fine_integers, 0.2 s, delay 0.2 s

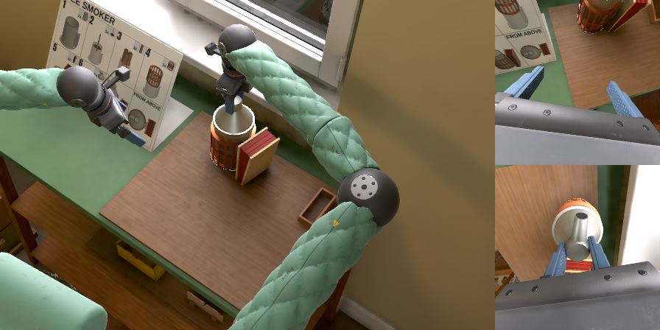R 872 -59 1003, 0 0 -100, 98 -17 0, 37. L 697 146 1024, 36 -34 -87, -67 -74 1, 110. Camera -221 -411 2320, 57 16 -81, 33 -94 5
87190,-5893,100299,24040,20169,29,3667,69680,14568,102397,26710,-10318,7073,10981

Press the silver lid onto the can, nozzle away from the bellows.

87190,-5900,98501,24028,20158,-1,2718,69682,14578,102422,26727,-10328,7058,10981
